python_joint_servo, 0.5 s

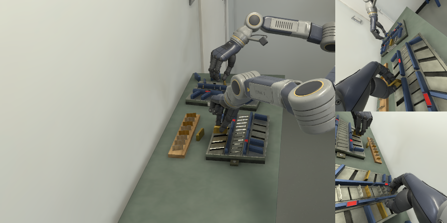R joints 61 47 -66 81 73 -61 -48, 569 -256 68, 22 8 -97, 67 71 21, 19, tips 15 30 124, 23 63 125, 6 64 125, -10 40 66, -22 39 59. L joints 49 75 -106 97 72 -31 -25, 512 91 55, 32 2 -95, -31 95 -9, 5, tips 14 -37 125, 23 -56 126, 6 -56 126, -10 -43 56, -22 -42 51. Torso joints 646. Base. Camera 305 1344 759, 26 -85 -45, -97 -25 -8
right.servo_j([1.072, 0.827, -1.160, 1.422, 1.274, -1.058, -0.831])
right.gripper.move(0.019)
right.move_thumb(0.015, 0.030, 0.124)
right.move_index(0.023, 0.063, 0.125)
right.move_middle(0.006, 0.064, 0.125)
right.move_ring(-0.010, 0.040, 0.066)
right.move_little(-0.022, 0.039, 0.059)
left.servo_j([0.859, 1.302, -1.855, 1.690, 1.250, -0.540, -0.440])
left.gripper.move(0.005)
left.move_thumb(0.014, -0.037, 0.125)
left.move_index(0.023, -0.056, 0.126)
left.move_middle(0.006, -0.056, 0.126)
left.move_ring(-0.010, -0.043, 0.056)
left.move_little(-0.022, -0.042, 0.051)
torso.move(0.646)
base.move(0.000, 0.000, 0.000)

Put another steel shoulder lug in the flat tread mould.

right.servo_j([0.967, 0.938, -1.025, 1.047, 1.390, -0.920, -1.017])
right.move_thumb(0.015, 0.029, 0.124)
right.move_little(-0.021, 0.038, 0.059)
left.servo_j([0.860, 1.302, -1.855, 1.691, 1.249, -0.540, -0.440])
left.gripper.move(0.000)
left.move_thumb(0.015, -0.049, 0.121)
left.move_index(0.022, -0.050, 0.124)
left.move_middle(0.005, -0.050, 0.123)
left.move_ring(-0.011, -0.043, 0.055)
left.move_little(-0.021, -0.042, 0.051)
